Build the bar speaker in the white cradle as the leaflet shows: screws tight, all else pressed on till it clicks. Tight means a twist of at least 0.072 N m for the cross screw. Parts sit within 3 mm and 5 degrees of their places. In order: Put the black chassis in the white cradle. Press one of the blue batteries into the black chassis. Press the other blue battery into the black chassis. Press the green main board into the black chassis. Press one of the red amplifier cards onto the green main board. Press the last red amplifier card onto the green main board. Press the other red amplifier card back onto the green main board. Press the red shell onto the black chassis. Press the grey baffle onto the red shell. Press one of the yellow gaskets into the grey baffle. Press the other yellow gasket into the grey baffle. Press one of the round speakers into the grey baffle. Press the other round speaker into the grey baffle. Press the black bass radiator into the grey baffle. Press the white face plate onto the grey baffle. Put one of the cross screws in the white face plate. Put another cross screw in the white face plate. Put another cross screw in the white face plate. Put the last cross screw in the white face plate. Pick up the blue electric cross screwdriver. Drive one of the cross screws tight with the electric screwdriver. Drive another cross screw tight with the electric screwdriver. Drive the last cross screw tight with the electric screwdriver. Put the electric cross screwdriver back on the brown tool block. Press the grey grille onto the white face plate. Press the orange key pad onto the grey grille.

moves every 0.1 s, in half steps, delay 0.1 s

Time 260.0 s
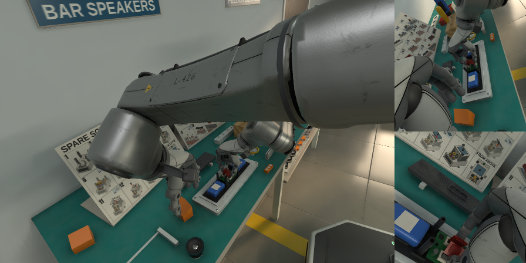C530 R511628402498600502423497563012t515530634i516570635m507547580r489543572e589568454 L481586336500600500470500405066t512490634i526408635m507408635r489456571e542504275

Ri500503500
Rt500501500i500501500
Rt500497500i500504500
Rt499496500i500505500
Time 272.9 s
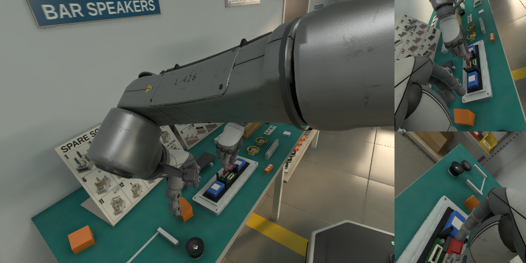C530 R513619400486599509437499422009t516533634i517569635m507547574r489544566e590542479 L481586336501600500470500405066t512490634i526408635m507408635r489456571e542505275

R505498497511500515500
R507500498511500515500
R507500498512500513500
R507498498512500513500
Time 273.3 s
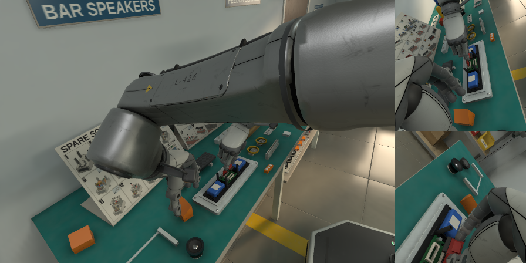C530 R513619400476595518437498422009t516533634i517569635m507547574r489544566e591546480 L481586335501600500470500405066t512490634i526408635m507408635r489456571e542505275

R507500498511500515500
R505500497512500516500
R505498497512500516500
R507500498511500515500
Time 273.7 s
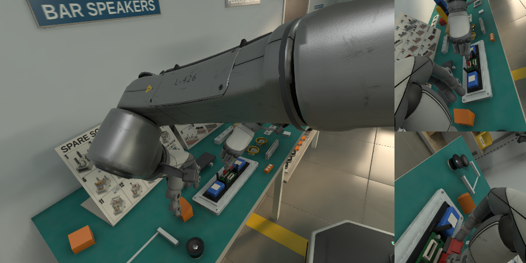C530 R513619399465590526437498422009t516533634i517569635m507547574r489544566e592551479 L481586336501600500470500405066t512490634i526408635m507408635r489456571e542505275

R506500500511500515500
R506500500514500515500
R507500498514500515500
R505498497511500515500e498510487
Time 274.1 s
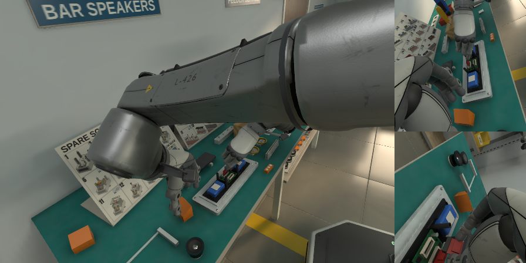C530 R514619400456583534438499422009t516533634i517569635m507547574r489544566e592555477 L481586336500600500470500405066t512490634i526408635m507408635r489456571e542505275

R505498497511500515500
R506500500511500515500
R506502500511500515500
R505500497511500515500
